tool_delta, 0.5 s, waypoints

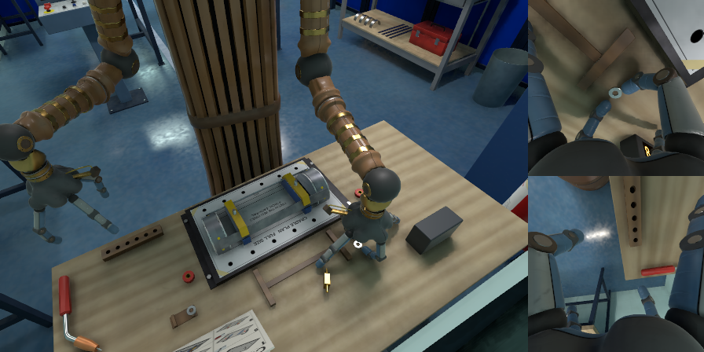R -576 663 464, 0 100 0, -45 0 -89, 149, tips 0 -84 179, 144 0 159, 0 85 179, -146 0 158. L 238 808 420, 0 100 0, -47 0 88, 34, tips 0 27 163, 146 0 157, 0 -27 163, -146 0 157. Base. Camera 813, -5 75 66, 100 6 0

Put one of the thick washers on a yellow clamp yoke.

R500500500500500500501t500500500i503500498m500500500r501500501 L500500506500500500499t500500500i500500500m500500501r500500500 B500500500
